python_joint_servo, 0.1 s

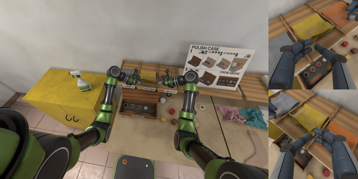R joints 4 21 99 60 -104 47, 669 -103 1209, 65 45 -61, 64 -76 12, 4, tips 0 -11 145, 12 10 147, -12 10 147. L joints -2 19 100 57 -99 49, 657 51 1200, 65 -45 -61, -64 -76 -13, 4, tips 0 11 145, 12 -10 146, -12 -10 146. Torso joints 814. Base. Camera 108 10 1811, 59 9 -80, 14 -99 0
right.servo_j([0.074, 0.367, 1.720, 1.040, -1.817, 0.822])
right.gripper.move(0.004)
right.move_thumb(0.000, -0.011, 0.145)
right.move_index(0.012, 0.010, 0.147)
right.move_middle(-0.012, 0.010, 0.147)
left.servo_j([-0.033, 0.326, 1.753, 0.995, -1.735, 0.863])
left.gripper.move(0.004)
left.move_thumb(0.000, 0.011, 0.145)
left.move_index(0.012, -0.010, 0.146)
left.move_middle(-0.012, -0.010, 0.146)
torso.move(0.814)
base.move(0.000, 0.000, 0.000)

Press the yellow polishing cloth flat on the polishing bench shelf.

right.servo_j([0.080, 0.380, 1.675, 1.111, -1.756, 0.906])
right.move_thumb(0.000, -0.011, 0.146)
left.servo_j([-0.033, 0.330, 1.725, 1.057, -1.670, 0.959])
left.move_middle(-0.012, -0.010, 0.147)
